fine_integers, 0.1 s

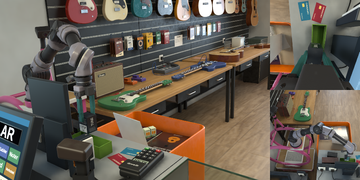R 914 -315 1119, -1 0 -100, -4 -100 0, 48. Camera 1819 -1070 1540, -62 73 -27, 77 63 -6
91359,-31506,111890,-31405,625,143,4831

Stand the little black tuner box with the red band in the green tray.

92920,-32967,111214,-31391,-63,23,4319
